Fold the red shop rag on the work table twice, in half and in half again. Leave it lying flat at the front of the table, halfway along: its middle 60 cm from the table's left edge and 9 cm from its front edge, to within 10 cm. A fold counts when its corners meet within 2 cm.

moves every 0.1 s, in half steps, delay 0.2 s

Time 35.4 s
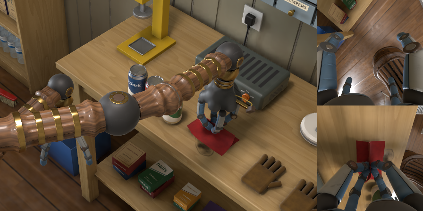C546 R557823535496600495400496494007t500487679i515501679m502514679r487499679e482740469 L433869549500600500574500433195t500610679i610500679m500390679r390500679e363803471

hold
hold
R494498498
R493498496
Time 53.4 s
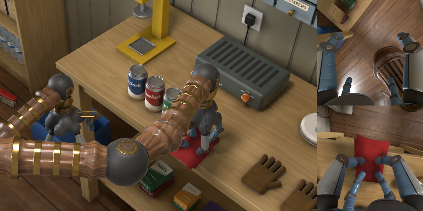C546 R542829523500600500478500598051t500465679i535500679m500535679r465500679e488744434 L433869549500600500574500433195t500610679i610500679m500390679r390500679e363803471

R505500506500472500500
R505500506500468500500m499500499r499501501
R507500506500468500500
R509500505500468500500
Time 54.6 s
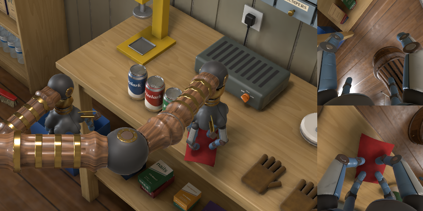C546 R548830526500600500423500564051t500465679i535500678m500535679r467500679e488743442 L433869549500600500574500433195t500610679i610500679m500390679r390500679e363803471

R498500501500498500500
Rr494501502
Rr494501502
hold
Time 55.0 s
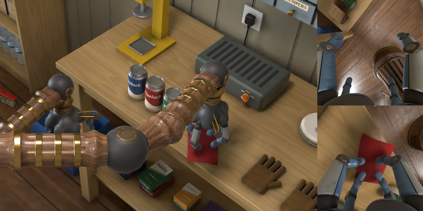C546 R549829526500600500418500558050t500466678i535500679m500535679r466500679e487743443 L433869549500600500574500433195t500610679i610500679m500390679r390500679e363803471

Rr494500502
R496502499m500500499
Rr494500502
hold
R496504499500504500500r494500502
R494504498500508500500m500500501
R493502496498514499500i501500500
R493502494498518499500r494499502
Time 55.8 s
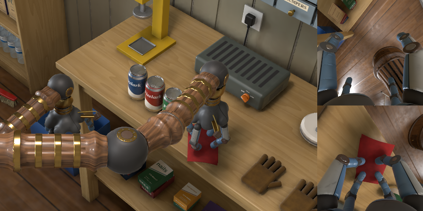C546 R549830526500600500420500559049t500466678i534500679m500535678r465501679e488743442 L433869549500600500574500433195t500610679i610500679m500390679r390500679e363803471

R493504494499520502500
R492504491499520502500r496497502
R493504489498520499500m500501500r497496502
R492504491498520499500 L498498499
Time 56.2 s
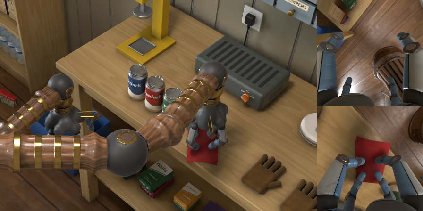C546 R548830526500600501428500569049t500466678i535500679m500534679r463503679e488744441 L433869549500600500574500433195t500610679i610500679m500390679r390500679e363803472

R492504491498520501500r499495501
R492504491498522501500r500495501e499500504
R492504491498522501500r500494501
R493504489499520502500r500495501
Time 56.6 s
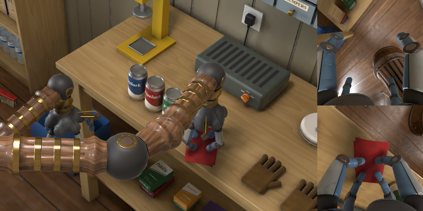C546 R547829524501600500439500579049t500466678i534500679m500534679r462502679e488744438 L433869549500600500574500433195t500610679i610500679m500390679r390500679e363803471

R492504491499520502500r500495501
R492504491498520501500r500496501
R492504493498520501500
R490504491499522502500
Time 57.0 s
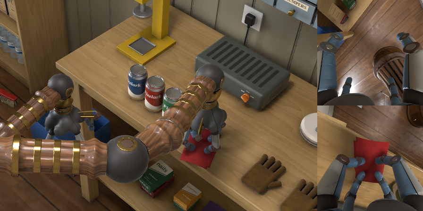C546 R546829523501600501451500587049t500466679i534500679m500535679r464499679e488743436 L433868549500600500574500433195t500610679i610500679m500390679r390500679e363803471

R490504491499522502500
R492504491498520501500r500498500
R494504492498516501500e500500508
R493504494499512502500
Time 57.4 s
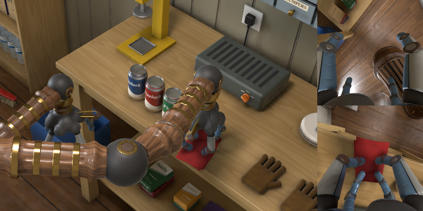C546 R545830522501600501465500594049t500466679i534500679m500535679r465499679e488744434 L433868549500600500574500433195t500610679i610500679m500390679r390500679e363803471

Ri502501501
Rr499499501
Rt500499500
Ri503501502
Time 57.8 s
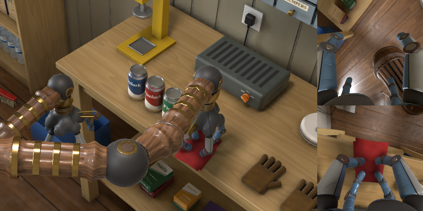C546 R545830521501600500472500596050t500465678i534500678m500535679r465499679e488743433 L433869549500600500574500433195t500610679i610500679m500390679r390500679e363803471

hold
R496502499499496502500
R496502499499488502500r499500500
R496502499498482499500i504500501
R494502498498476499500
R494500498500472500500
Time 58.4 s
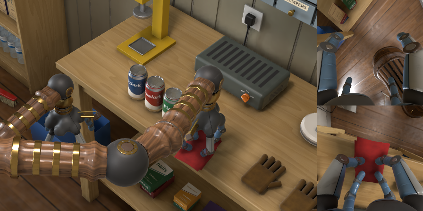C546 R545830521500600500466500594050t500465679i534502679m500535679r465498679e488743434 L433869549500600500574500433195t500610679i610500679m500390679r390500679e363803471

R496500499500472500500r499502501
R496502499500472500500i503498501
R496502499500472500500r499502501e501502511
R497502497500472500500i503497501
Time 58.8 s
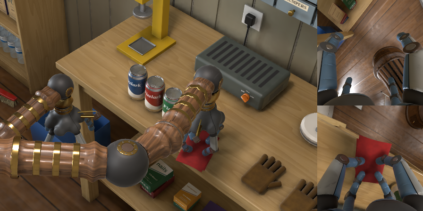C546 R544830521500600500447500585050t500465679i535502679m500535679r465499679e488744434 L433869549500600500574500433195t500610679i610500679m500390679r390500679e363803471

R496502499500472500500i502497501
R496502499498472499500r499502500
R496502499498472499500
R496502499500472500500
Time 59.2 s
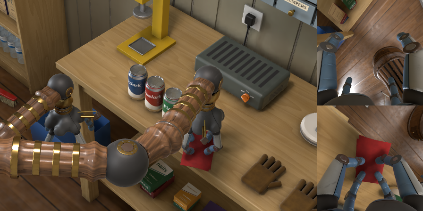C546 R544830521500600500430500572050t500465679i536500679m500535679r466499679e488743433 L433868549500600500574500433195t500610679i610500679m500390679r390500679e363803471

R496500499500472500500m501500500r498502501e501500511
R496500499500472500500
R496502499500472500500i501499501
R496502499500472500500
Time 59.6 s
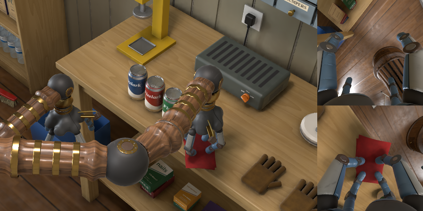C546 R544829521500600500416500555050t500465679i536499679m500535679r465500679e488743434 L433868549500600500574500433195t500610679i610500679m500390679r390500679e363803471

R498502499500474500500
R498502499500478500500
R496502499500484500500i501499501
Rr498501501
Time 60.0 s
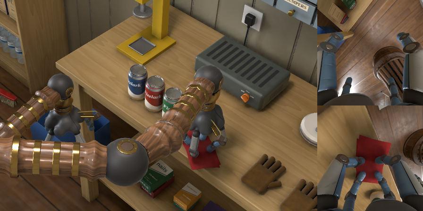C546 R545830521500600500407500537050t500465679i535500679m500535679r465500679e488743434 L433868549500600500574500433195t500610679i610500679m500390679r390500679e363803472

hold
Rm500500501
hold
R496502501500498500500
R498502501500492500500
R499500502500486500500
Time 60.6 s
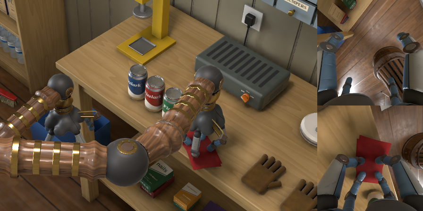C546 R545830521500600500405500532050t500465679i535500679m500534679r465500679e488743434 L433869549500600500574500433195t500610679i610500679m500390679r390500679e363803472

R503500503500478500500i501499500e500496515
R505500506500472500500m501501500r498500501
R505500506499468498500
R505500506501466498500
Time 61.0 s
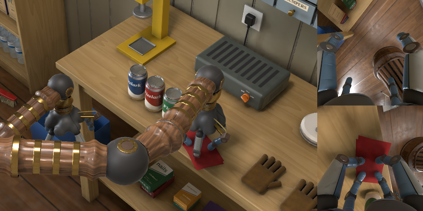C546 R545829521500600500402500522050t500465679i535500679m500534679r465500679e488743435 L433869549500600500574500433195t500610679i610500679m500390679r390500679e363803471

R505500506500466500500m501500499
R505500506500468500500
R505500506500468500500
R505500506501468498500r497501501
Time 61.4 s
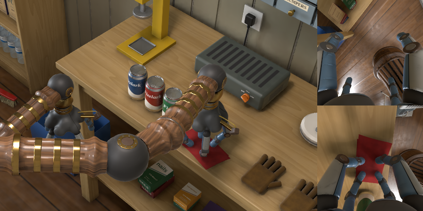C546 R547829522500600500400500497051t500465679i535499679m500535679r466500679e488743437 L433868549500600500574500433195t500610679i610500679m500390679r390500679e363803471

R505500506501466498500m499500501e500500521
R505500506498466499500
R504500507498468499500i500499500
R504500507500470500500
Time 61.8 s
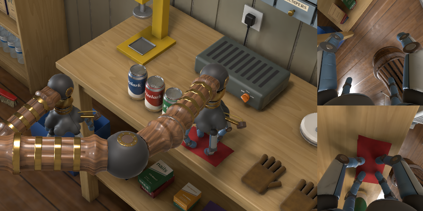C546 R549830524500600500404500472051t500465679i535500679m500535679r465500679e488743440 L433868549500600500574500433195t500610679i610500679m500390679r390500679e363803471

R503500503500476500500i500501500
R501500502501482498500m501499500
R498500501501490498500r498500501
Rm502499500
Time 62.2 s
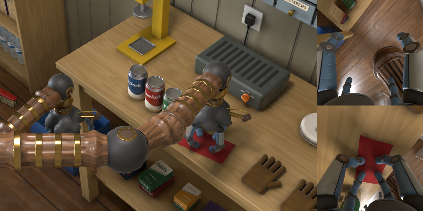C546 R550829525499600500412499452051t500465679i535500679m499535679r465500679e488743443 L433869549500600500574500433195t500610679i610500679m500390679r390500679e363803471

Rm502499499
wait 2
R496498501r498500500
R496494499m499501501
R496490499
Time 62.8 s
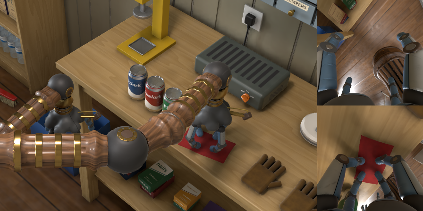C546 R551829525500600500415500448049t500465679i535500679m501534678r465500679e488743443 L433869549500600500574500433195t500610679i610500679m500390679r390500679e363803471

R497486497r500499500
R497486495r502500500
R498490493
R497494495500512500500
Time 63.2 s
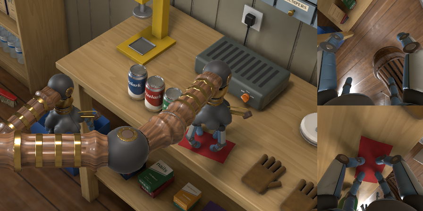C546 R551828525500600500415500448051t500465679i535500679m500535679r463500679e488742442 L433869549500600500574500433195t500610679i610500679m500390679r390500679e363803471

R497496497500530500500e500498513
R496498499500552500500
R498496499501572498500
R496498499501580498500e501506511
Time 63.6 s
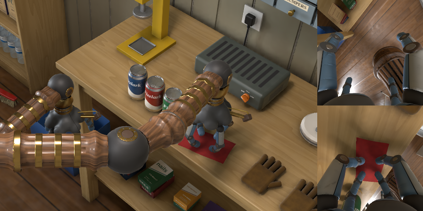C546 R551827524500600500407500462051t500465679i535500679m500535679r465500679e488742441 L433868549500600500574500433195t500610679i610500679m500390679r390500679e363803471

R496498499500582500500
R496496499500584500500e500502515
R496496501500584500500
R498496501500584500500
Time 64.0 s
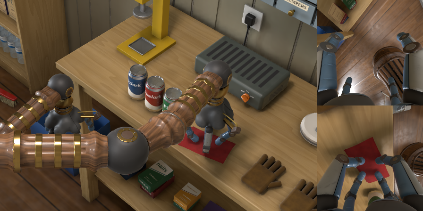C546 R551827524500600500403500523051t500465679i535500679m500535679r465500679e488742441 L433869549500600500574500433195t500610679i610500679m500390679r390500679e363803471

R496498499500584500500e498504508
R496498499501582498500
R498496499501582498500
R498496499500570500500e499502516
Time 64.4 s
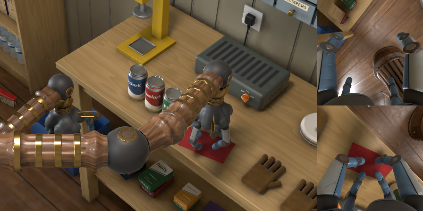C546 R551827524500600500437500578051t500465679i535500679m500535679r465500679e488742441 L433869549500600500574500433195t500610679i610500679m500390679r390500679e363803471

R496498499500550500500
R496498501500528500500
R496502499500510500500
R496506499
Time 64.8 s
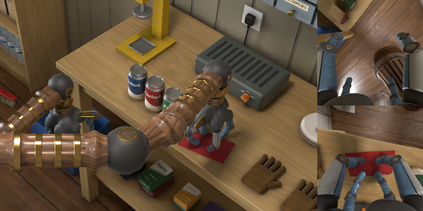C546 R551827524500600500479500598051t500465679i535500679m500535679r465500679e488741441 L433869549500600500574500433195t500610679i610500679m500390679r390500679e363803471

R496510499
R498508499
R498504499
R496502499500496500500
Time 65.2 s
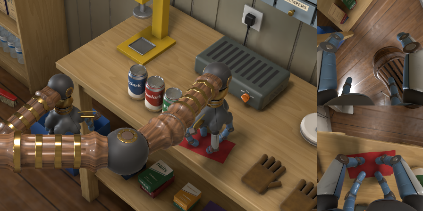C546 R551829524500600500481500598051t500465679i535500679m500535679r465500679e488743441 L433869549500600500574500433195t500610679i610500679m500390679r390500679e363803471

R496502499500488500500
R498500499500480500500
R496500499498472499500m501500500
R496500499498466499500
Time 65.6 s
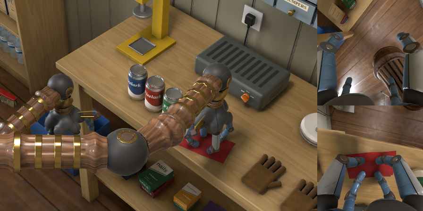C546 R551830524500600500475500597050t500465679i535500679m499535679r466499679e488743441 L433869549500600500574500433195t500610679i610500679m500390679r390500679e363803471

R496500501500466500500r499501500e499498510
R496500501500466500500
R496500499498466499500i500499500m502501500
R496500499500466500500
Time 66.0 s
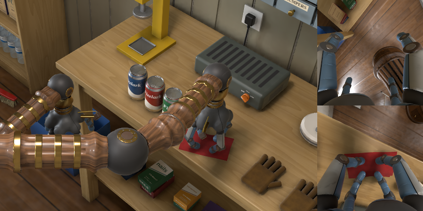C546 R551830524500600500453500588049t500465679i535501679m499534679r466500679e488743441 L433869549500600500574500433195t500610679i610500679m500390679r390500679e363803471

R496500499500466500500
R496500499500466500500m501502501
R496500501500464500500r499501501
R496500499498464499500
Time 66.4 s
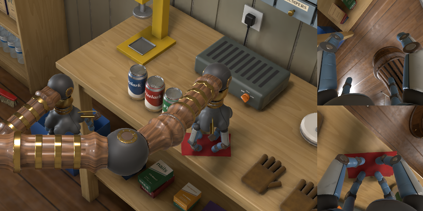C546 R551830524500600500432500573050t500465679i535500679m500534678r466500678e488743441 L433869549500600500574500433195t500610679i610500679m500390679r390500679e363803471

R496500499498466499500i499499500e498498512
R496500499500466500500r498501501
R496500499500466500500
R496500499500466500500i500499500
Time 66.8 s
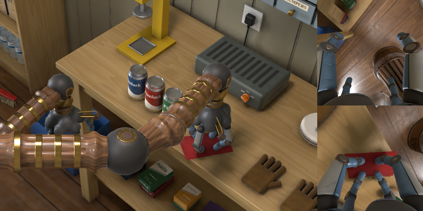C546 R551830524500600500415500553050t500465679i535500679m500535679r466500679e488743442 L433869549500600500574500433195t500610679i610500679m500390679r390500679e363803471

R496500499498466499500
R496500499498466499500
R496500499500466500500r499501500
R496502499500466500500e499498510
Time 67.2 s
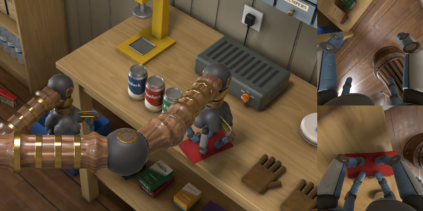C546 R551829524500600500404500529050t500465679i534500679m500535679r465500679e488743441 L433869549500600500574500433195t500610679i610500679m500390679r390500679e363803471

R498502499498466499500i501500500
R498500499498476499500
R496500499500490500500
hold
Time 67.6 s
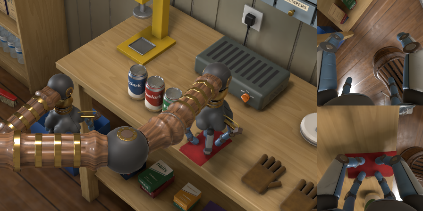C546 R551830524500600500400500505050t500465679i534500679m500535679r465500679e488742442 L433868549500600500574500433195t500610679i610500679m500390679r390500679e363803471

hold
R496500501500494500500
R496500501500488500500r498500501
R496500499500490500500
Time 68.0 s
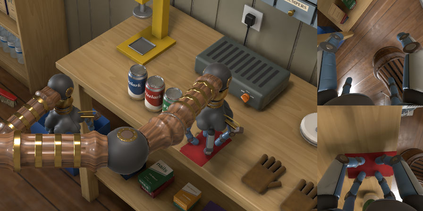C546 R551830524500600500400500502050t500465679i534500679m500535679r465500679e488742442 L433869549500600500574500433195t500610679i610500679m500390679r390500679e363803471

hold
hold
R495500496
R490500493i501500501r499501501
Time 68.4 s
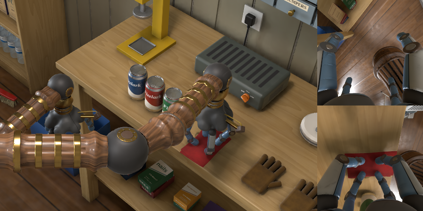C546 R551830524500600500400500497050t500465679i534500679m500535679r465500679e488743442 L433869549500600500574500433195t500610679i610500679m500390679r390500679e363803471

R483500487
R479500481
R479500479m501502501
R481500480i500500499
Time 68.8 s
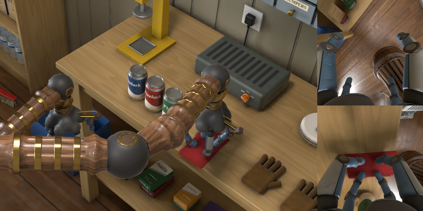C546 R549829522500600500400500497050t500465679i535500679m500535679r465500679e488743439 L433869549500600500574500433195t500610679i610500679m500390679r390500679e363803471

R483500487
R486500490
hold
Rr500501500
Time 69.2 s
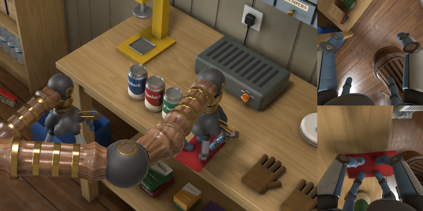C546 R546829518500600500400500497051t500465679i535500678m500535679r464500679e488743432 L433869549500600500574500433195t500610679i610500679m500390679r390500679e363803471

hold
Rr501500500
hold
R496494499m501501500
R495486496
R487482488498496499500m499500500
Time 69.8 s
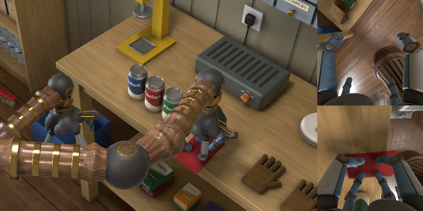C546 R545829518500600500400500497051t500465679i535500678m500535679r465500679e488743431 L433869549500600500574500433195t500610679i610500679m500390679r390500679e363803471

R476484476498492499500m499499500e498488470
R466488467500490500500e498492458
R460492459502490499500e498494445
R455500453505494497500e493500431
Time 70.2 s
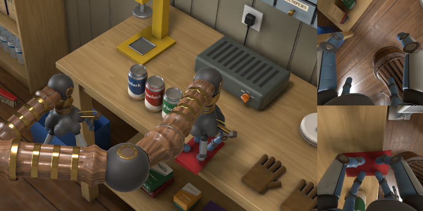C546 R543827515500600499400500494051t500465679i535500678m500536679r465500679e488741427 L433869549500600500574500433195t500610679i610500679m500390679r390500679e363803471

R455506453508498494500e489512426
R465508463516500488500
R473510471524500484500
R481508480527500481500
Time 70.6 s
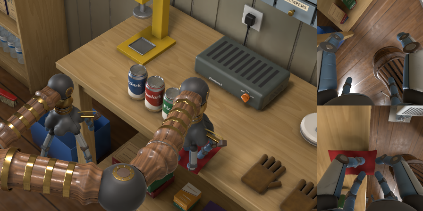C546 R534827505504600503401504489051t500465679i535500678m500535679r465500679e486740410 L433868549500600500574500433195t500610679i610500679m500390679r390500679e363803471

R488508490527500479500
R492508493528500477500e465538427
R493508496530500478500
R493508496530500478500
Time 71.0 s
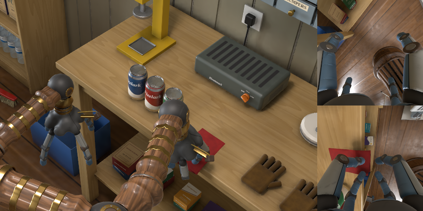C546 R531829502518596521402520492050t500465679i535500678m500535679r465500679e480746391 L433868549500600500574500433195t500610679i610500679m500390679r390500679e363803472

R493508496530500478500
R495510496528500477500
R495510496528500477500
R496510499530500478500
